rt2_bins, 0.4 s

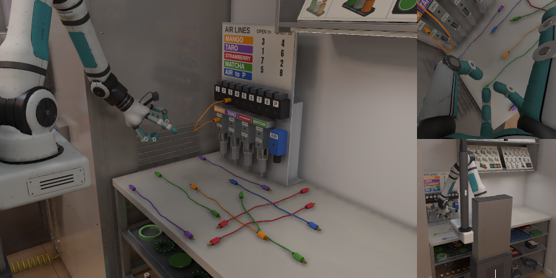R 500 169 200, 67 -19 -72, -71 13 -69, 27, tips 0 -24 132, 112 -36 130, 12 16 132, -12 17 131, -112 -37 130. Base. Camera -84 -932 594, 55 77 -32, 81 -58 0

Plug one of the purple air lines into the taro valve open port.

0 101 129 105 179 152 50 210 128 128 129 128 127 127 129 129 129 127 129 129 127 127 127 128 128 128
